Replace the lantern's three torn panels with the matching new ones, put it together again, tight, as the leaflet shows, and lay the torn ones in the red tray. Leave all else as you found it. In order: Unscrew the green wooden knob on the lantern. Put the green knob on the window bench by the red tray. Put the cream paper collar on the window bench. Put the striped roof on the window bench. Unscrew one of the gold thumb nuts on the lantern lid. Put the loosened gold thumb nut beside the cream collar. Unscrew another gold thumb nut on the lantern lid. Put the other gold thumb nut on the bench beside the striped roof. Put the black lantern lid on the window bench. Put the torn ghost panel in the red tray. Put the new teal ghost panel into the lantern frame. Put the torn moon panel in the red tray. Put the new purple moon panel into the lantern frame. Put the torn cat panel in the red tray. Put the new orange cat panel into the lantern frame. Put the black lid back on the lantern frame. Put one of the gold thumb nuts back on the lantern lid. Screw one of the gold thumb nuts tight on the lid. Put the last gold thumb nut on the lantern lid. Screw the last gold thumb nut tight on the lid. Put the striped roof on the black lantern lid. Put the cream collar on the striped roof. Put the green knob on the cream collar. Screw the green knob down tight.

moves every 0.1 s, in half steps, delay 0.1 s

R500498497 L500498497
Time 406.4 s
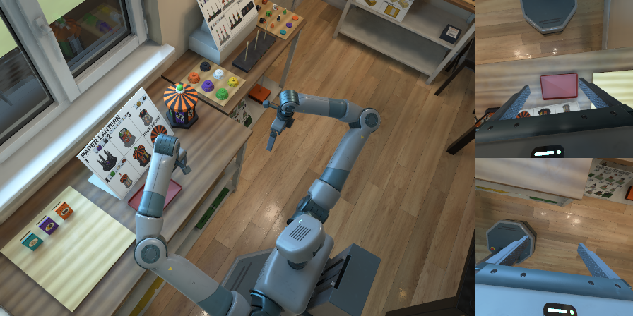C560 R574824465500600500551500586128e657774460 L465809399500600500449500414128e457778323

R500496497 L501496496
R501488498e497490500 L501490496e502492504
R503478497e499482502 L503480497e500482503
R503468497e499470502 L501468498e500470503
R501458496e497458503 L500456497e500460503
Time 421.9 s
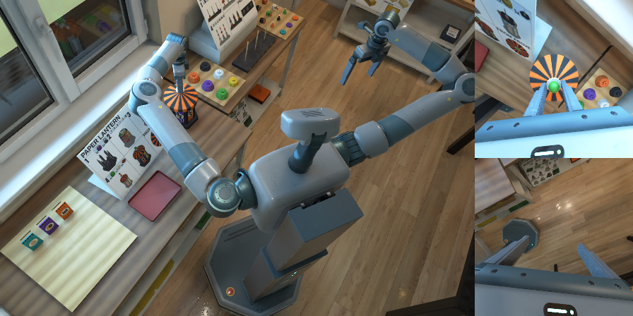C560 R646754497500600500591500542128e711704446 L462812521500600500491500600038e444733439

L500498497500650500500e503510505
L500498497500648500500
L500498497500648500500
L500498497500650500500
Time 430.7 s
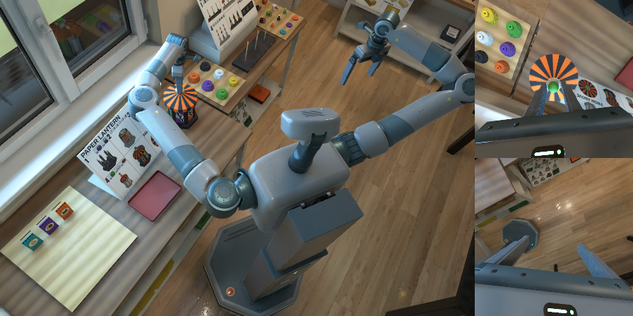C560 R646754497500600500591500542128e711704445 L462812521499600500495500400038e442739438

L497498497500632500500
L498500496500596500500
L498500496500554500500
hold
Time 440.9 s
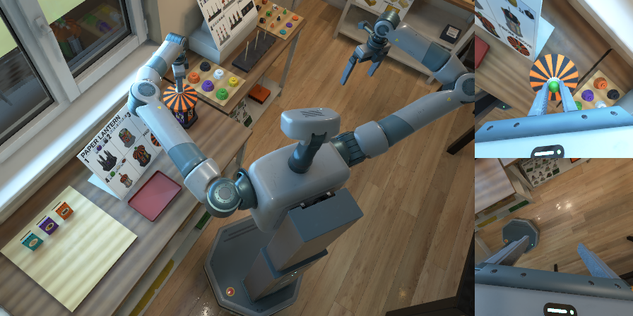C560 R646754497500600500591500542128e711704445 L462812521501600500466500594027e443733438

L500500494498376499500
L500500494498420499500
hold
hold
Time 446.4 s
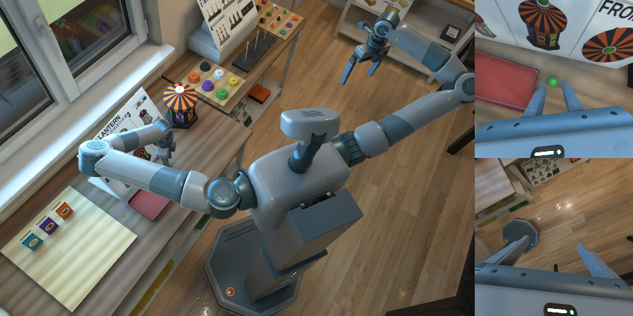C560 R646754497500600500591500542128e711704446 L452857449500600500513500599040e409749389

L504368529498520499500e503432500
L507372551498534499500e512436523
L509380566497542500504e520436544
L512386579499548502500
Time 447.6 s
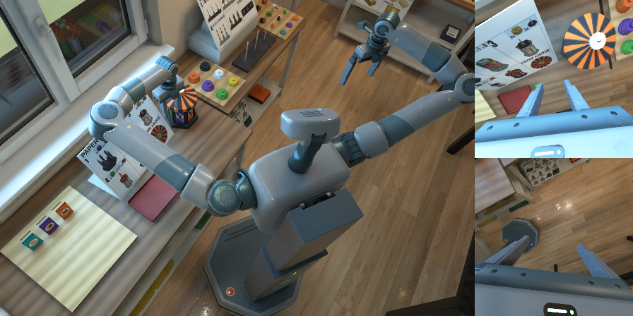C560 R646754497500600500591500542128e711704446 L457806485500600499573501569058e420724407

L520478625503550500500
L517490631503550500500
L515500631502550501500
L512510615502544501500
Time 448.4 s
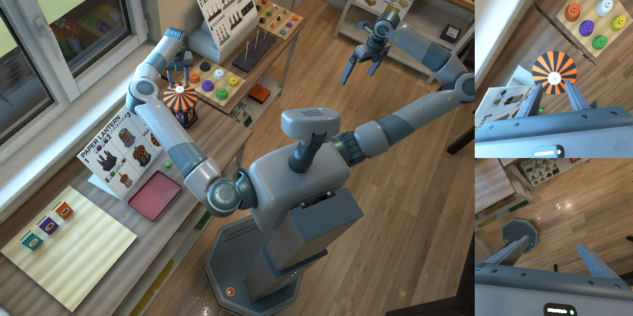C560 R646754498500600500591500542128e711704446 L462806520500600498596500528058e443729437

hold
L497504497
hold
hold
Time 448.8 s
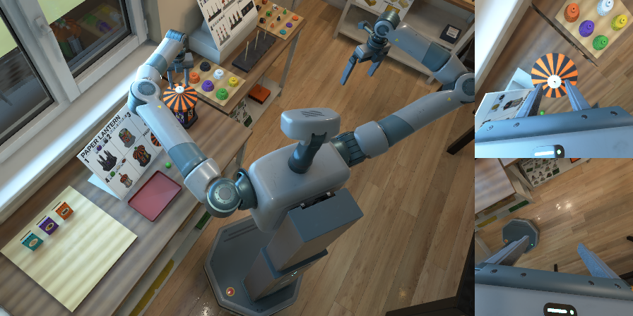C560 R646754497500600500591500542128e711704445 L462808521500600499596501527058e444731438

L500520500
L500538500501500498500
L500544500
L498536499
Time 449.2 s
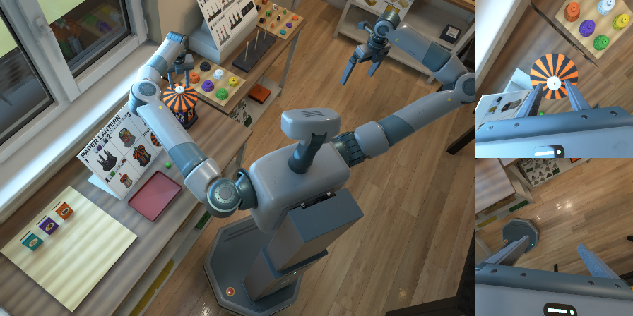C560 R646754497500600500591500542128e711704445 L462812521500600499596500527058e444732438

L498520499
hold
hold
L500500497
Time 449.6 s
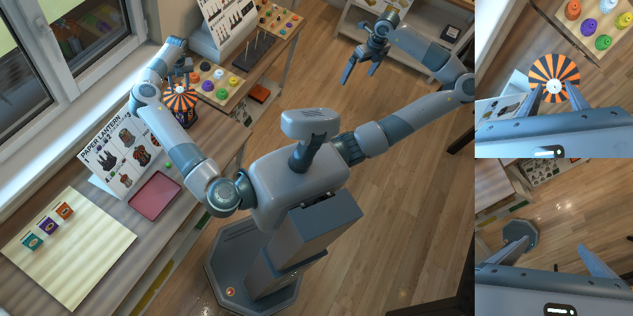C560 R646754497500600500591500542128e711704445 L462816521500600499596500527058e443735439

L500500497500500500460
L500500497500500500460
L500498497500500500460
L498498496500500500490
L498498496500500500490
L498498496500500500490
hold
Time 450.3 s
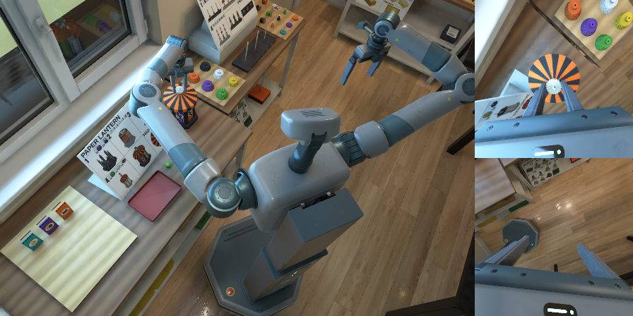C560 R646754497500600500591500542128e711704446 L462816521500600499596500527040e444735439

L500498497
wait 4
L498464496
L499434489500502500500
L502424467503510500500
L507446440500522500500
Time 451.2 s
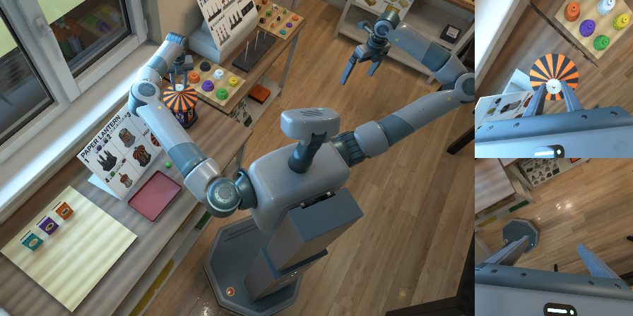C560 R646754498500600500591500542128e711704445 L462810521500600499597500526040e443733438

L510488411500534500500e446478443
L511528391498544499500e437496433
L510560380498548499500
L509576376498552499500
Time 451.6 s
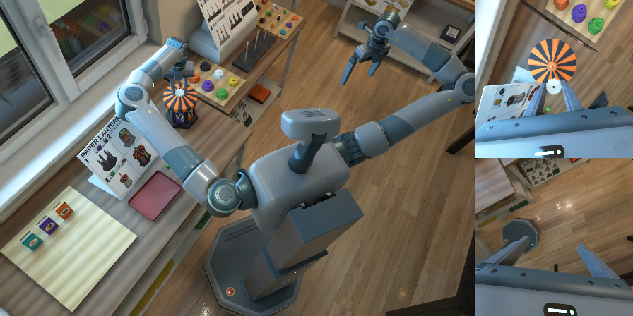C560 R646754497500600500591500542128e711704445 L464809507499600500600501508040e435728429

L508582380498552499500
L508584383498552499500
L508584386498552499500
L508586386498552499500
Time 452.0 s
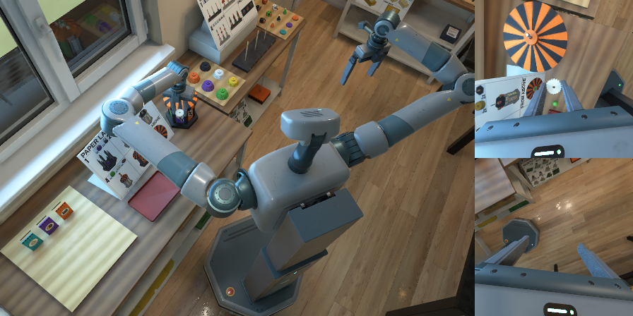C560 R646754497500600500591500542128e711704446 L465822489499600500598501479040e425733418

L508586386498552499500
L508588383498552499500e464540443
L509586384498554499500
L509586382498554499500
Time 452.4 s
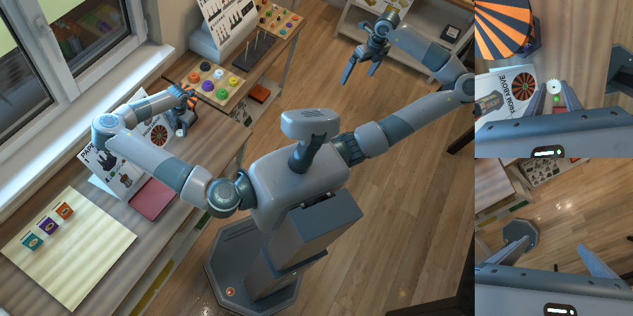C560 R646754497500600500591500542128e711704446 L466836471499600500587501451040e418740408

L509588382498552499500
L508588383500552500500
L506592392500548500500e481548452
L505594407501542498500e489548464
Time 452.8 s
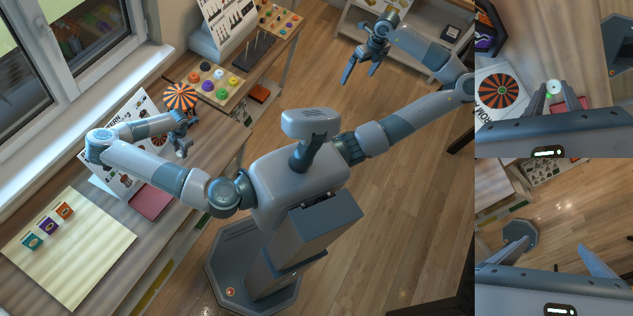C560 R646754497500600500591500542128e711704446 L467850452499600500569500428040e413747398

L505592436500528497500
L504582464498516499500
L503562484
L502540494
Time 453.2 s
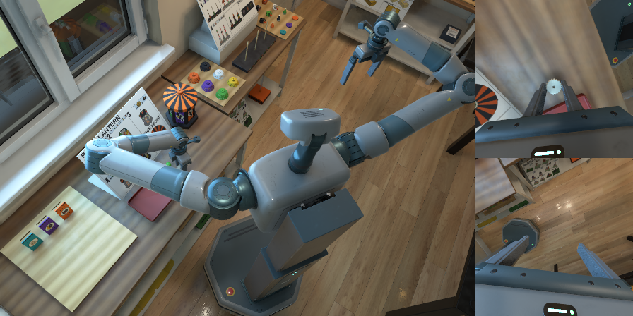C560 R646753497500600500591500542128e711704446 L468865442500600499557500418040e411755394

L500520497
L500508497
hold
hold
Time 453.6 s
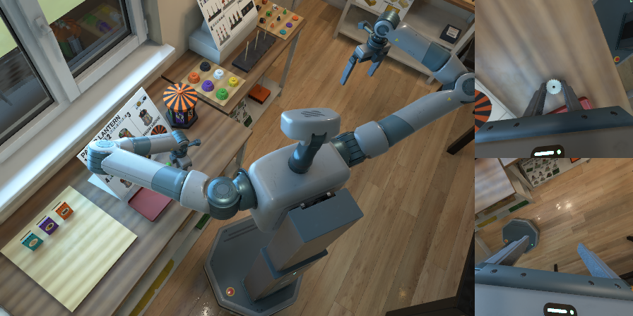C560 R646754497500600500591500542128e711704446 L468869442500600499557500418040e412758395

hold
L500500497501500498515
L500500497501500498514
hold
hold
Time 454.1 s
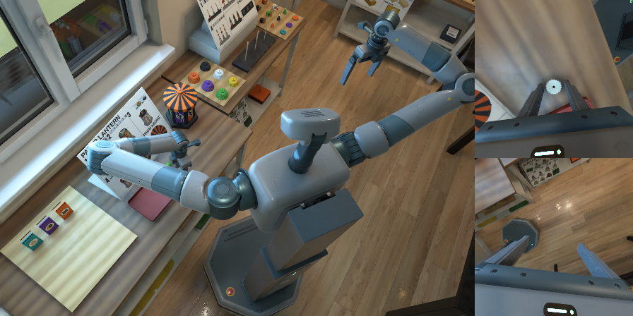C560 R646754497500600500591500542128e711704446 L468869442500600500557500418054e412758394

hold
hold
L500468500
L500436503502504501500
L499404523502514501500
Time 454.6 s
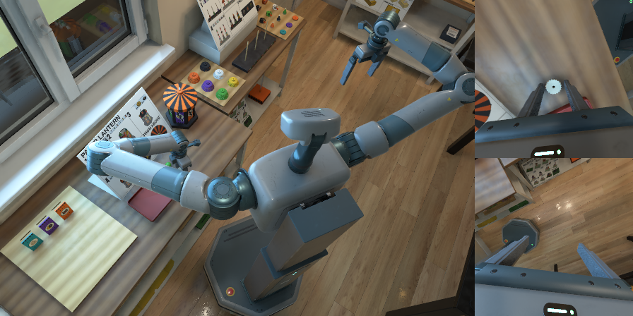C560 R646754497500600500591500542128e711704446 L468868442500600500557500418054e412758394

L498392543500524500503e503428518
L498390564499536502500e511422536
L496394578499542502494e516424543
L495398585500546500500e520432544
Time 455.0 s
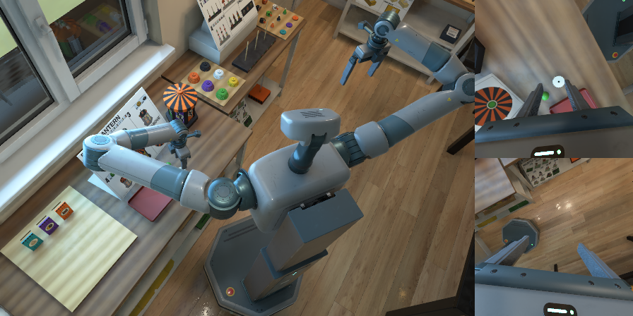C560 R646754497500600500591500542128e711704446 L467853448500600500547501412057e412748395

L493400589500548500500
L491400587500548500500
L492404590500548500497
L492406590500548500500
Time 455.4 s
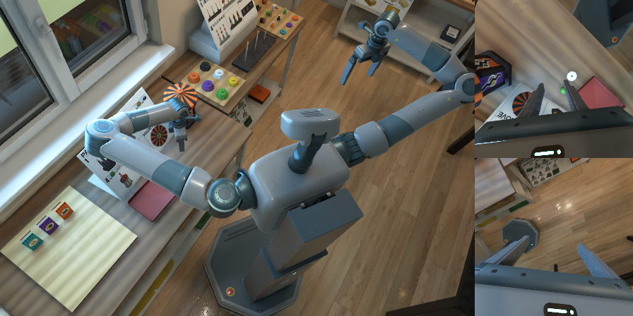C560 R646754497500600500591500542128e711704446 L466837462500600500523500403051e415737402

L492410590500548500500
L492416596500548500500
L494424603500548500500e543468563
L496432610500548500500
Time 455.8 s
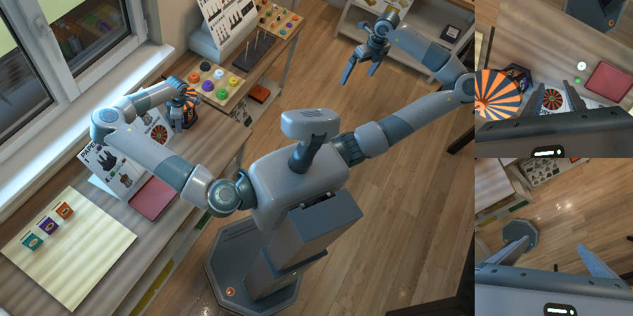C560 R646754497500600500591500542128e711704446 L465822477500600500496500400048e419731409

L495438611500548500503
L492442614502548501500
L489448614503548500495
L488458616503548500500
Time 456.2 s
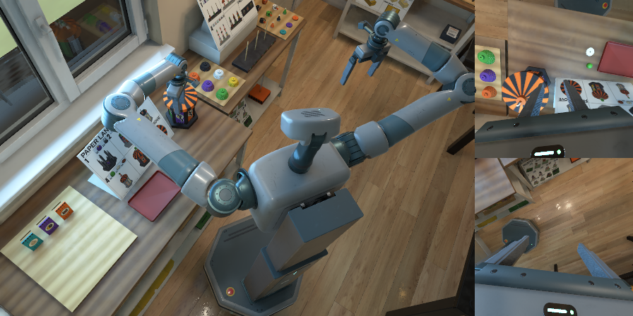C560 R646754497500600500591500542128e711704446 L464812495500600499470499405051e428727420

L488466613502546501500
L490480602502540501500
L491492582502532501500
L494508550
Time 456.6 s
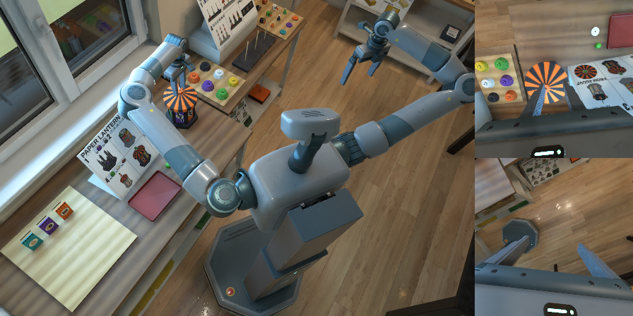C560 R646754497500600500591500542128e711704446 L463806514500600499446500416046e439729433

L496520523
L496518507
L497512500
hold
